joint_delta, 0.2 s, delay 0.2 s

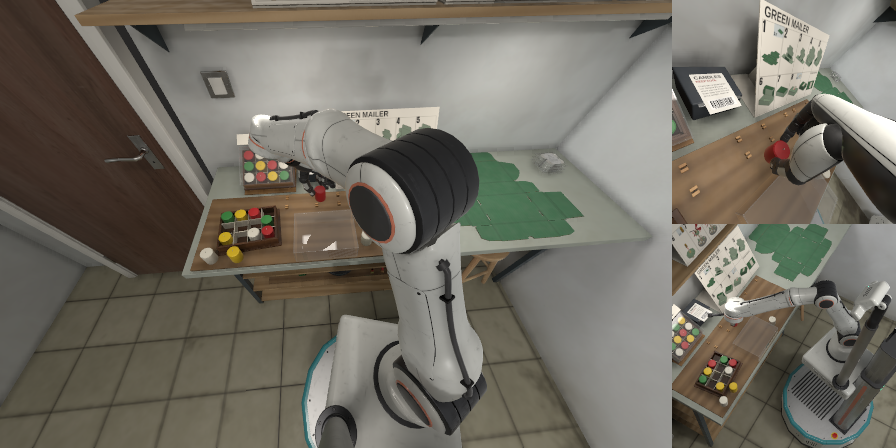R joints -46 23 92 -64 84 83, 562 327 139, 0 0 -100, 69 -72 0, 19, tips 22 39 176, 21 95 178, 9 63 89, -14 60 80, -31 60 72. Torso joints 480. Camera 14 170 697, 58 10 -81, 18 -98 0

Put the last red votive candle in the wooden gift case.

R416547416483603495485t501511497i502490498m500500500r499502499l501500500
